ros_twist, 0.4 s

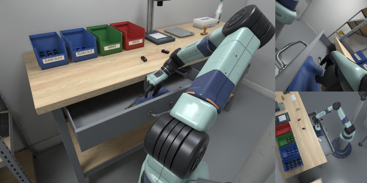R 147 -434 64, 27 8 -96, 65 72 24, 22, tips 15 21 124, 15 73 126, 7 43 74, -10 40 66, -21 39 59. Camera 52 280 596, 18 -80 -58, -97 -22 0

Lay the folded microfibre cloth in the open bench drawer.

twist: {linear: {x: -0.114, y: -0.072, z: 0.134}, angular: {x: -0.24, y: 0.19, z: -0.04}}
gripper: {position: 0.027}
thumb: {thumb_x: 0.000, thumb_y: -0.009, thumb_z: 0.000}
index: {index_x: 0.000, index_y: 0.005, index_z: 0.000}
middle: {middle_x: 0.000, middle_y: 0.000, middle_z: 0.000}
ring: {ring_x: 0.000, ring_y: 0.000, ring_z: 0.000}
little: {little_x: 0.000, little_y: 0.000, little_z: 0.000}
